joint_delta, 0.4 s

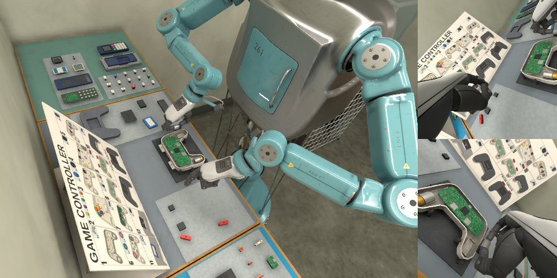R joints 50 26 -87 117 17 -100 82, 355 -88 50, -12 -17 -98, 99 -1 -12, 9, tips 18 30 106, 18 63 108, 6 45 63. L joints 37 57 -58 127 34 -63 41, 400 192 109, 0 0 -100, -90 43 0, 0, tips 33 -78 95, 29 -110 122, 5 -40 64. Torso joints 409. Base. Camera 687 462 756, -44 -49 -76, -84 52 15

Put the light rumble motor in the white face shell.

R490458486466486492508491t500501498i501495499m500500500 L500500500501501500500500t500500500i500500500m500500500 B500500500
